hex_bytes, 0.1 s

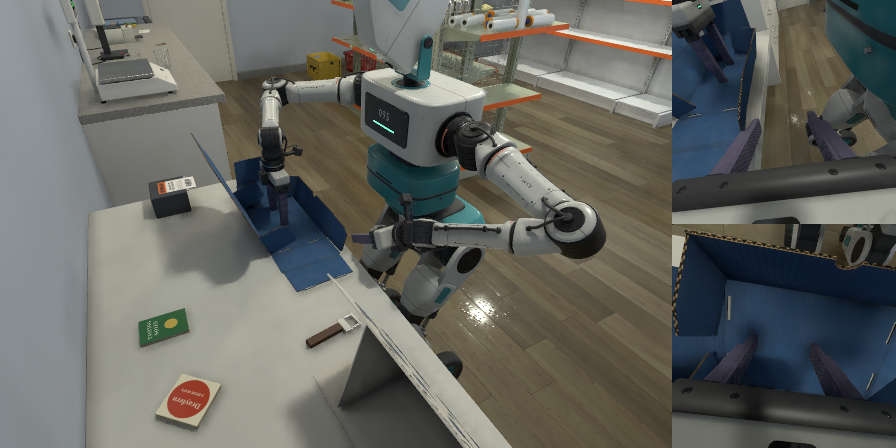R -192 727 1080, -1 100 0, 46 0 -89, 85. L 82 702 934, -44 54 72, 87 7 48, 76. Base. Camera 1522, -1 58 81, 100 1 0

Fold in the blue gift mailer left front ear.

80080080080080080055B809808815800800800689800800800
